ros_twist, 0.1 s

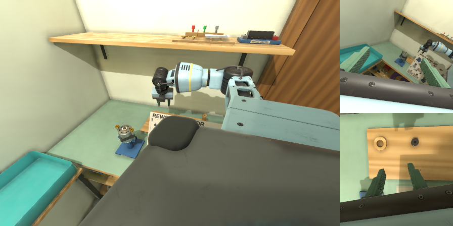R 411 -594 215, 15 -32 -94, -91 -43 0, 48. L 274 349 470, 62 -78 -7, -75 -62 21, 110. Base. Head -61 39. Camera 81 -75 634, 38 -68 -63, -87 -49 0

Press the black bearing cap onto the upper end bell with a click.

right_twist: {linear: {x: -0.072, y: -0.179, z: -0.127}, angular: {x: -0.05, y: -0.03, z: -0.51}}
right_gripper: {position: 0.048}
left_twist: {linear: {x: 0.000, y: 0.000, z: 0.000}, angular: {x: 0.00, y: 0.00, z: 0.00}}
left_gripper: {position: 0.110}
cmd_vel: {linear: {x: 0.000, y: 0.000}, angular: {z: 0.00}}
head: {pan: 0.00, tilt: 0.00}
